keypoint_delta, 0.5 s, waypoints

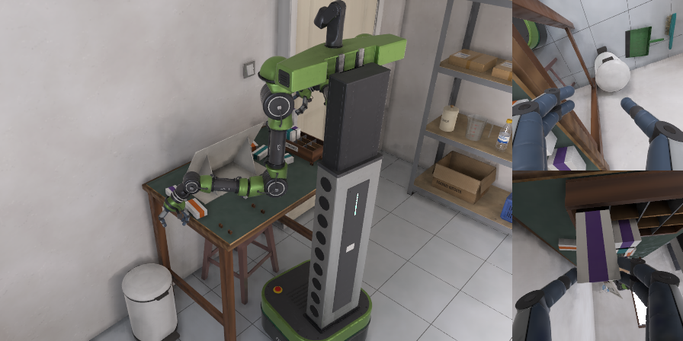R 200 1177 2380, -53 63 -57, 72 -2 -69, 49, tips 0 -32 145, 12 34 147, -12 34 147. L -362 1339 1610, -12 98 13, -94 -7 -34, 65, tips 0 42 146, 12 -40 146, -12 -40 147. Base. Camera 2168, 0 55 83, 100 0 0

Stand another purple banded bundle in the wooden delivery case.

R494522498507496490485497510t500526492i500475493m500475493 L499500500497500499506501502t500500500i500500500 B500500500
